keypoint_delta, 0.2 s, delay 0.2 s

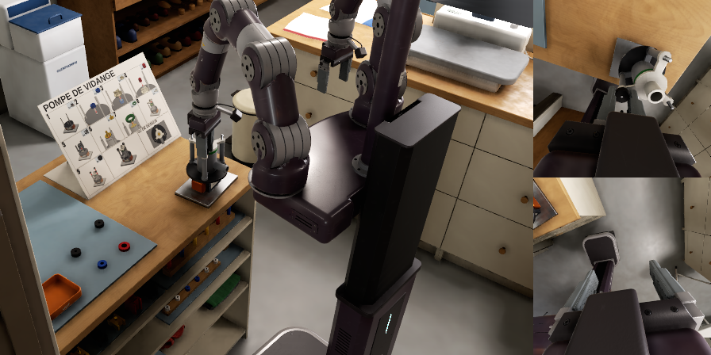R 246 850 1540, 0 100 0, 67 0 74, 94. L -113 984 1357, 0 100 0, 40 0 92, 24. Base. Camera 1159, 4 62 78, 100 -6 0

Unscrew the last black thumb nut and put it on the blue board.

R500500500500500500500500500 L500501501474499477529499523 B500500500
